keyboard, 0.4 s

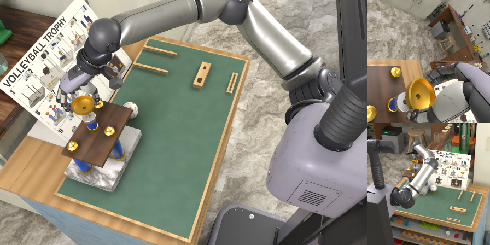R -249 593 459, 0 100 0, -96 0 -27, 48, tips 13 8 104, 20 69 105, 5 68 106, -9 36 47. Base. Camera 866, 0 83 56, 100 1 0

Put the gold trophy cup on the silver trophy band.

> f2 w1 x15
